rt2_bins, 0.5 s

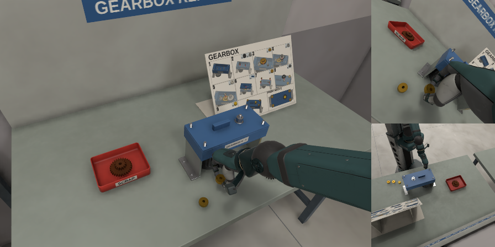R 456 -246 97, 0 0 -100, 83 -56 0, 14, tips 15 26 124, 15 66 126, 7 44 64. Base. Camera 369 170 699, 32 -65 -69, -88 -47 3

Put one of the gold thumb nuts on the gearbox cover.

0 170 102 202 128 128 130 255 128 128 128 128 128 128 128 128 128 128 128 128
